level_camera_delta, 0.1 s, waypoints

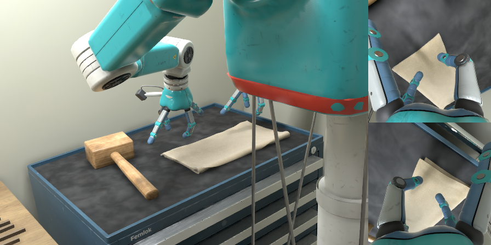R 162 441 1240, -4 98 18, 38 19 -91, 38, tips 0 -26 123, 96 0 108, 0 26 123, -94 0 110. L -54 430 1083, -8 98 16, -75 -16 64, 43, tips 0 28 123, 96 0 108, 0 -28 123, -97 0 108. Camera 516, -3 35 93, 100 8 0

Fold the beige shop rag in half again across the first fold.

R514495492493531493501t500500500i501500499m500500500r497500497 L458470472500468467520t500510500i500500500m500489500r499500500
